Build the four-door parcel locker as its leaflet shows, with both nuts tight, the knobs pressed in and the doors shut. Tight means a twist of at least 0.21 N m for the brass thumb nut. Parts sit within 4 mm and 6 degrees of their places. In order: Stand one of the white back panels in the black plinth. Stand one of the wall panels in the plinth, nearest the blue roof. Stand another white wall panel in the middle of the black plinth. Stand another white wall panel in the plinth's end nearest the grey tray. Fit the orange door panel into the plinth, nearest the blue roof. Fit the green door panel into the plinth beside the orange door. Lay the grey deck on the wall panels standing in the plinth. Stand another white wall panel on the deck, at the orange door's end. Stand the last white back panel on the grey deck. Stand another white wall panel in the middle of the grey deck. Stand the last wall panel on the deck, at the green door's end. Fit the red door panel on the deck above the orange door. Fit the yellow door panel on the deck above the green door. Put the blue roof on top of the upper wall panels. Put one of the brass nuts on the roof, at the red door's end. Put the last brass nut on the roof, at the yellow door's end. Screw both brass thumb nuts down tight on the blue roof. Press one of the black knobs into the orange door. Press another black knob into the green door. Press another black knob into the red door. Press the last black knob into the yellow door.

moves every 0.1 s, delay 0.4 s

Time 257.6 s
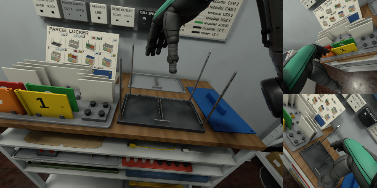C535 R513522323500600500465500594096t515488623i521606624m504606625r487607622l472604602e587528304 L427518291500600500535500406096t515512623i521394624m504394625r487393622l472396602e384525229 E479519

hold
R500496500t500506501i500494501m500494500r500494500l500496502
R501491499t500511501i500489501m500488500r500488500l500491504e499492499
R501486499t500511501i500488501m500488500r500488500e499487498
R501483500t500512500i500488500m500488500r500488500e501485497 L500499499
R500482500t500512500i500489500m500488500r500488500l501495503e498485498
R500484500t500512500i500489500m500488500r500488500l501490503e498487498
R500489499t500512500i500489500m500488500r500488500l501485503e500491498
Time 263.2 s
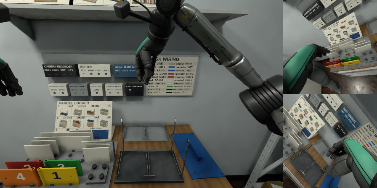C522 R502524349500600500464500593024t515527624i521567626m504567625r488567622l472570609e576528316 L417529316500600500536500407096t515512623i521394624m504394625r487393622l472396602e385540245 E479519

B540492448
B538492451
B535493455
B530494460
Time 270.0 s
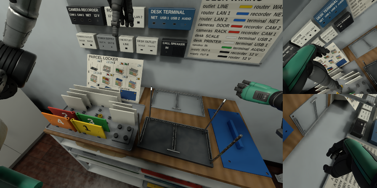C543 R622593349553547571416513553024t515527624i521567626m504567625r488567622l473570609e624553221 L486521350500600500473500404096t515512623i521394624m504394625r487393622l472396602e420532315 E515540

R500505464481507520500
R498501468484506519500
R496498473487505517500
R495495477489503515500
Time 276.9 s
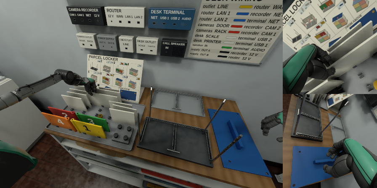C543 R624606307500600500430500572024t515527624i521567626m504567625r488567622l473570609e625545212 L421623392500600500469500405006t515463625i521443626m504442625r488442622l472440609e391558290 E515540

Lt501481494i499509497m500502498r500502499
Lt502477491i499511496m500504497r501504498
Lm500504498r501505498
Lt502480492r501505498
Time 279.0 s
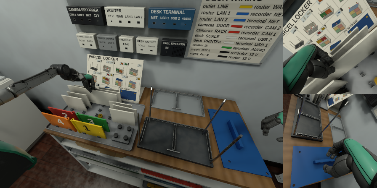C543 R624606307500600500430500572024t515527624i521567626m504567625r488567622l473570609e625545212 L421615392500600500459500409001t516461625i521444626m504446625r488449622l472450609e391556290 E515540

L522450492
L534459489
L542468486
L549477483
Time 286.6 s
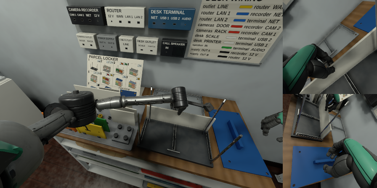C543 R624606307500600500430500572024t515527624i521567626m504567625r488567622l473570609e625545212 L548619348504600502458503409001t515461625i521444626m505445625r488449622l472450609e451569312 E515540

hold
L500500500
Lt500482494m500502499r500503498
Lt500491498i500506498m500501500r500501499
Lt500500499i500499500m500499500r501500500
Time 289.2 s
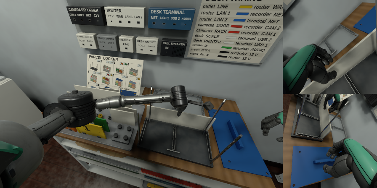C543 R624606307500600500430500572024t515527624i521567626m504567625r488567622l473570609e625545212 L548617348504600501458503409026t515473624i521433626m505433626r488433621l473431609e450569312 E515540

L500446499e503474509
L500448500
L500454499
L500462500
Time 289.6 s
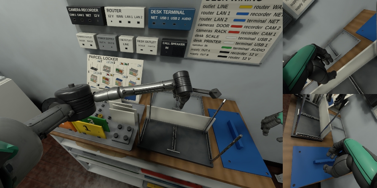C543 R624606307500600500430500572024t515527624i521567626m504567625r488567622l473570609e625545212 L548601348504600502458503409026t515473624i521433626m505433626r488433621l473431609e450564314 E515540

L500470500
L500481500
L499491500
hold
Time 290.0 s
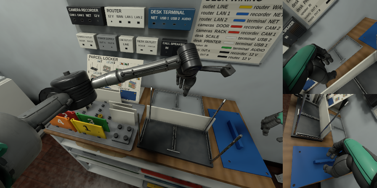C543 R624606307500600500430500572024t515527624i521567626m504567625r488567622l473570609e625545212 L547582348504600502458503409026t515473624i521433626m505433626r488433621l473431609e451555317 E515540

hold
L500498500i500501500m499501500
L498490501t500495500i500506500m499506500r500505500l500505500
L493481502
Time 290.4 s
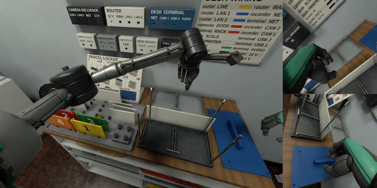C543 R624606307500600500430500572024t515527624i521567626m504567625r488567622l473570609e625545212 L547575348504600501458503409026t515473624i521433626m505433626r488433621l473431609e453551318 E515540

L480479504500499501500i500506500m500506500r500505500l500505500
L467483507500498501500t500496500r500504500l500504500
L456493510t500501500m500501500e463498500
L449504513499498501500t500496499i500504499m500502499e455503497
L445511514499497501500t500499500i500501500m500501500e451506493
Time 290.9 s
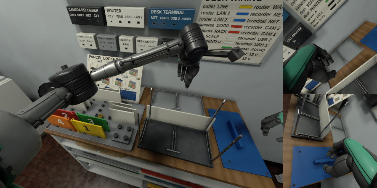C543 R624606307500600500430500572024t515527624i521567626m504567625r488567622l473570609e625545212 L546571349504600501458503409018t515470624i521437626m504437626r488436622l473434609e452550318 E515540

L444514515499497501500t500497499i500502499m500501499
L445514515499497501500t501492498i500504499m500502499
L445515515499497501500t500500501i500499500m500499500
L445514514500497501500
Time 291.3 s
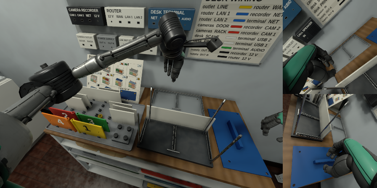C543 R624606307500600500430500572024t515527624i521567626m504567625r488567622l473570609e625545212 L530568352503600502460503408012t515468624i521441625m504440625r488440622l473438609e439549318 E515540

L445514513500498501500
L447513512499498501500e460496477
L448515513499497501500e463494476
L451521513499497501500
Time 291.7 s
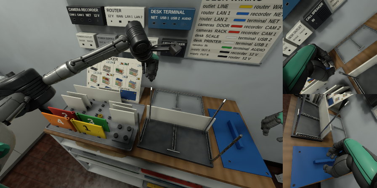C543 R624606307500600500430500572024t515527624i521567626m504567625r488567622l473570609e625545212 L508574359502600501464501407004t516462623i521444625m504442625r488440622l473438609e419552313 E515540

L455530513500497501500
L465541510500498501500
L476549507
L488550504
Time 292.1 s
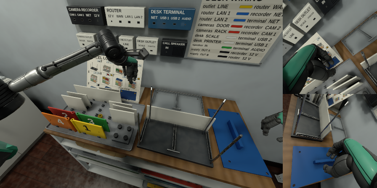C543 R624606307500600500430500572024t515527624i521567626m504567625r488567622l473570609e625545212 L486580364501600500467501405010t515466625i521441625m504440625r488440622l473438609e403551303 E515540

L495545503
L499538500
L500532499
L500525499
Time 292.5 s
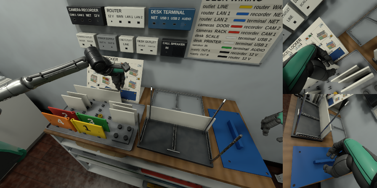C543 R624606307500600500430500572024t515527624i521567626m504567625r488567622l473570609e625545212 L471595368500600500470500405010t515466625i521441625m504440625r488440622l473438609e394553295 E515540

L501518499
L501509500
hold
hold
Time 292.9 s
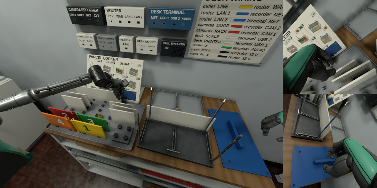C543 R624606307500600500430500572024t515527624i521567626m504567625r488567622l473570609e625545212 L470611369500600500470500405010t515466625i521441625m504440625r488440622l473438609e394557294 E515540

hold
L499500500
L499502500
L499504500
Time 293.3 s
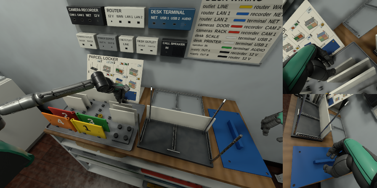C543 R624606307500600500430500572024t515527624i521567626m504567625r488567622l473570609e625545212 L470616369500600500470500405010t515466625i521441625m504440625r488440622l473438609e395559294 E515540

L500505500
L500504500500499499500
L500504500
L500504500
L500504500
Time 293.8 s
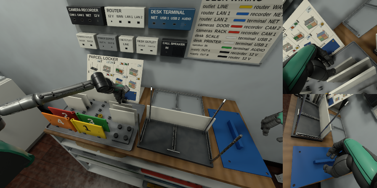C543 R624606307500600500430500572024t515527624i521567626m504567625r488567622l473570609e625545212 L470618369500600500470500405010t515466625i521441625m504440625r488440622l473438609e395559293 E515540

hold
L499501500
L499501499
hold
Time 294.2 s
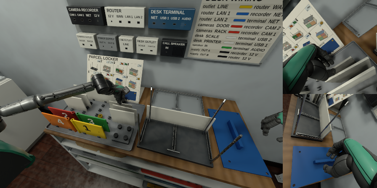C543 R624606307500600500430500572024t515527624i521567626m504567625r488567622l473570609e625545212 L470619369501600500471500404010t515466625i521441625m504440625r488440622l473438609e395560293 E515540

L500501500
L501501501
L501502502
L501502502
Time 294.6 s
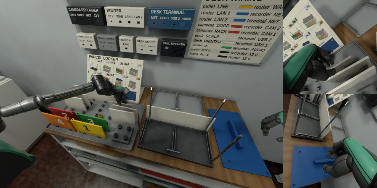C543 R624606307500600500430500572024t515527624i521567626m504567625r488567622l473570609e625545212 L469620369501600500471500404010t515466625i521441625m504440625r488440622l473438609e395560293 E515540

L500502502e501498502
L500502501
L500503502
L501504502
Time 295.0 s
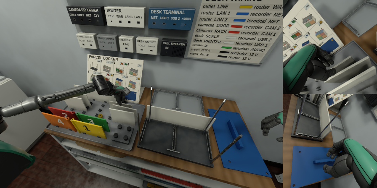C543 R624606307500600500430500572024t515527624i521567626m504567625r488567622l473570609e625545212 L470621369501600500471500404010t515466625i521441625m504440625r488440622l473438609e395561293 E515540

L501503502
L501503501
hold
hold
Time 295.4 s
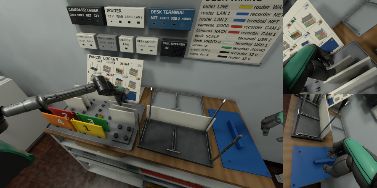C543 R624606307500600500430500572024t515527624i521567626m504567625r488567622l473570609e625545212 L470622370501600500471500404010t515466625i521441625m504440625r488440622l473438609e396560294 E515540

L500500500
hold
hold
Lt500494500i500504500m500505500r500505500l500505500
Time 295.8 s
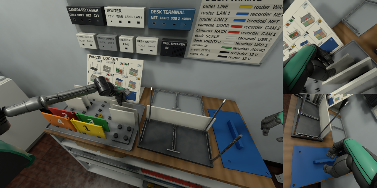C543 R624606307500600500430500572024t515527624i521567626m504567625r488567622l473570609e625545212 L470623370501600500471500404010t515466625i521441625m504440625r488440622l473438609e397561294 E515540

hold
Lt500494500i500505500m500505500r500505500l500505500
Lt500499499i500501500r500505500l500505500
Lt500493497i500503499r500505500l500505500
Lt501487496i500505498m501502499r500502499
Lt501483494i500507497m501502498r500501499
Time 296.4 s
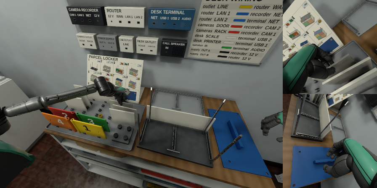C543 R624606307500600500430500572024t515527624i521567626m504567625r488567622l473570609e625545212 L470623370501600500471500404004t515463625i521444626m504444626r488444622l473442609e397561294 E515540

Lt501485495r500501499
Li499508497m500504498
L500494500i499509497
L501485500
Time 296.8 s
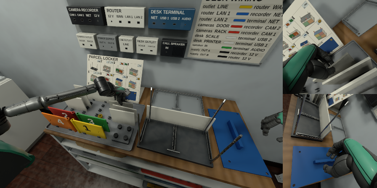C543 R624606307500600500430500572024t515527624i521567626m504567625r488567622l473570609e625545212 L470623370501600500471500404002t516461625i521444626m504445625r488447622l472448609e397561294 E515540

L501473500
L501464500
L501455500
L501448499
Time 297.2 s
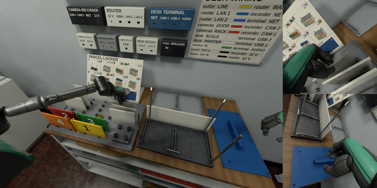C543 R624606307500600500430500572024t515527624i521567626m504567625r488567622l473570609e625545212 L470622370501600500471500404001t516461624i521444626m504445625r487447622l472448609e397561294 E515540

L501443500
L501442501e501483507
L500443501e502482508
L499443501
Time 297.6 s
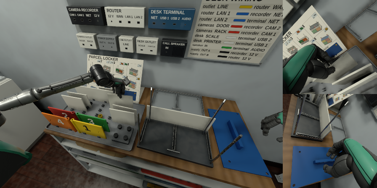C543 R624606307500600500430500572024t515527624i521567626m504567625r488567622l473570609e625545212 L471607370501600500471500404001t516461624i521444626m504445625r487447622l472448609e395557295 E515540

L499443501
L500442500
L502442498
L506443496
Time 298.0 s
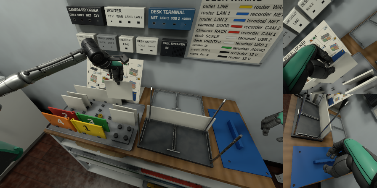C543 R624606307500600500430500572024t515527624i521567626m504567625r488567622l473570609e625545212 L471583371501600500471500404001t516461624i521444626m504445625r487447622l472448609e395550297 E515540

L513450493500503500500
L520462489500508500500
L528475485500513500500
L535486482500517500500e514494510
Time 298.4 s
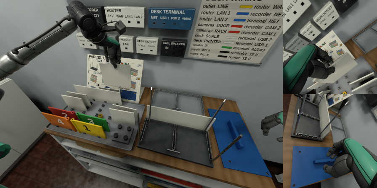C543 R624606307500600500430500572024t515527624i521567626m504567625r488567622l473570609e625545212 L471560370501600500471500404001t516461624i521444626m504445625r487447622l472448609e398545301 E515540

L540494480500519500500
L542498479500519500500t499487496m500503499
L544501478500519500500
L545501478500519499500
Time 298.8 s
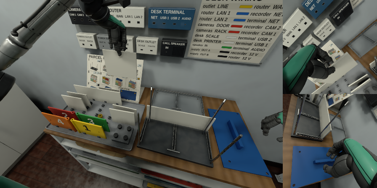C543 R624606307500600500430500572024t515527624i521567626m504567625r488567622l473570609e625545212 L480546365501600500459500409001t516461624i521444626m504445625r487447622l472448609e405541307 E515540

L545501478500519499500
L545501480500519499500
L545501481500519499500
L545502480500519499500
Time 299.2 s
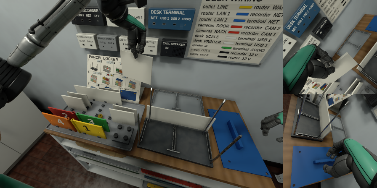C543 R624606307500600500430500572024t515527624i521567626m504567625r488567622l473570609e625545212 L498546357500600500436500423001t515461625i521444626m504445625r487447622l472448609e412541311 E515540

L544502479500519500500
L545500477500519500500e531498507
L544499478500519499500e533496506
L544500479500519499500
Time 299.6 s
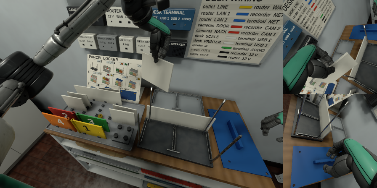C543 R624606307500600500430500572024t515527624i521567626m504567625r488567622l473570609e625545212 L516546348501600500418501443001t515461625i521444626m504445625r487447622l472448609e424542316 E515540

L544500479501519499500
L545500478501519499500
L545501478500518499500
L545501478500518499500
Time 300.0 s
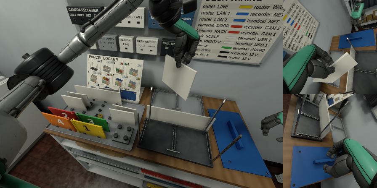C543 R624606307500600500430500572024t515527624i521567626m504567625r488567622l473570609e625545212 L534547340501600499405501467001t515461625i521444626m504445625r487447622l472448609e437541319 E515540

L545501479500519499500
L544501479501519499500
L541501480500518499500
L537501481500516499500e534485488
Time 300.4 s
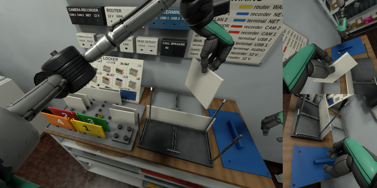C543 R624606307500600500430500572024t515527624i521567626m504567625r488567622l473570609e625545212 L553547331501600499400501493001t515461625i521444626m504445625r487447622l472448609e453540319 E515540

L532500484500513499500e527478489
L527500487501511499500e522479489
L521501490501509499500e520487489
L515500492500507499500e515491491
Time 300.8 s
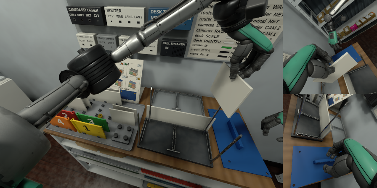C543 R624606307500600500430500572024t515527624i521567626m504567625r488567622l473570609e625545212 L570548322502600498402502520001t515461625i521444626m504445625r487447622l472448609e471538315 E515540

L509499495e509492495
L504501498500501500500e504498497
Le501501499
hold
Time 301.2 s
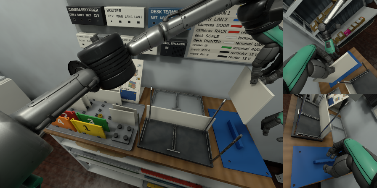C543 R624606307500600500430500572024t515527624i521567626m504567625r488567622l473570609e625546212 L581548317502600499406502535001t515461625i521444626m504445625r487447622l472448609e482530310 E515540

hold
L498500498502502499500
L496503496504503499500e492499505
L496511495504503499500e489498507
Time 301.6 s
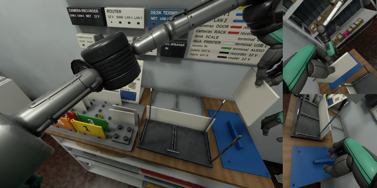C542 R625606308500600500430500572024t515527624i521567626m504567625r488567622l473570609e625545212 L583549316502600499407502537001t515461625i521444626m504445625r487447622l472448609e484529308 E515540

L497520496e488500506
L498532499501501500500e489504506
L499538500e489503506
L498552501e490509506
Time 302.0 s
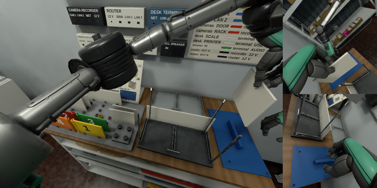C543 R624606307500600500430500572024t515527624i521567626m504567625r488567622l473570609e625545212 L582550315503600502408502539001t515461625i521444626m504445625r487447622l472448609e483529309 E515540

L500551500e492513504
L500554500e497519503
L500559499e499528501
L500557500
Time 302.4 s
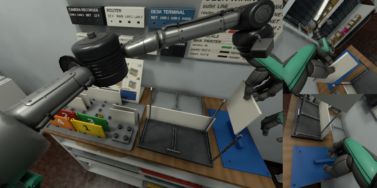C543 R624606307500600500430500572024t515527624i521567626m504567625r488567622l473570609e625545212 L581563315503600504409501541001t515461625i521444626m504445625r487447622l472448609e478529312 E515540

L501552500
L500550500
L500543500
L499535500
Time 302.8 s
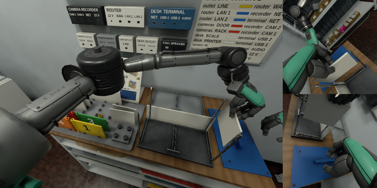C543 R624606307500600500430500572024t515527624i521567626m504567625r488567622l473570609e625546212 L581586315503600503409501541001t515461625i521444626m504445625r487447622l472448609e476537313 E515540

L499528500
L499520500
L499514500
L499507500
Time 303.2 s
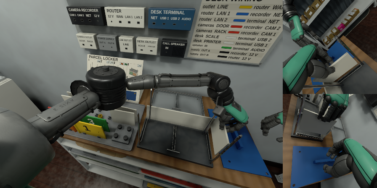C543 R624606307500600500430500572024t515527624i521567626m504567625r488567622l473570609e625545212 L581606315503600503409501541001t515461625i521444626m504445625r487447622l472448609e477548312 E515540

L500502500
hold
hold
hold
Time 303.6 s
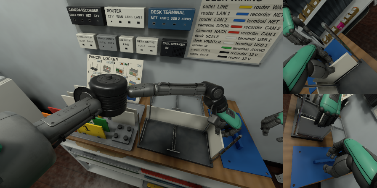C543 R624606307500600500430500572024t515527624i521567626m504567625r488567622l473570609e625545212 L581614315503600504409501540001t515461625i521444626m504445625r487447622l472448609e477554310 E515540

hold
L500500500
L500501500500499501500
L501502500
L501502500
L500503499
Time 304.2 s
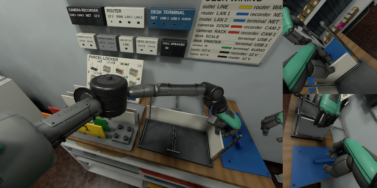C543 R624606307500600500430500572024t515527624i521567626m504567625r488567622l473570609e625545212 L581614315503600504409501540001t515461625i521444626m504445625r487447622l472448609e478554310 E515540

L500503500
L500502499
L499501498
L499502498
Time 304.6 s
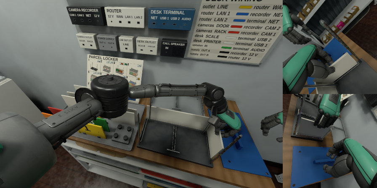C543 R624606307500600500430500572024t515527624i521567626m504567625r488567622l473570609e625545212 L581615315502600504408501540001t515461625i521444626m504445625r487447622l472448609e478554310 E515540

L499504500
L500505501499500500500
L500504502498500501500
L501502503497500501500
